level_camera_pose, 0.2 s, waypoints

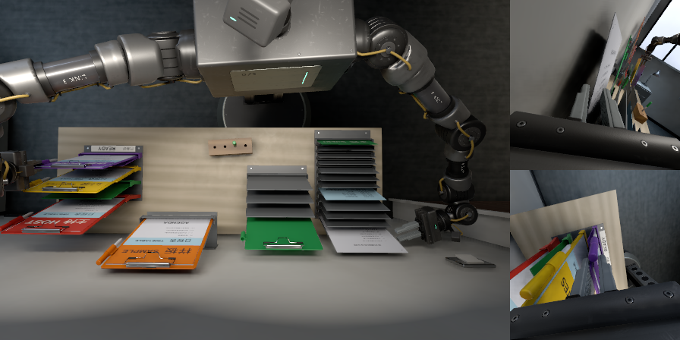R -698 1023 50, -1 98 19, 1 -19 98, 12. L 465 1087 -173, -95 1 -32, -32 -27 91, 19. Base. Camera 2106, -1 100 4, 100 1 0
R326756262499598519501481598012 L616772207405501468468473591019 B500500500

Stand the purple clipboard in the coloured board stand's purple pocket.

R325756262500598520500480598018
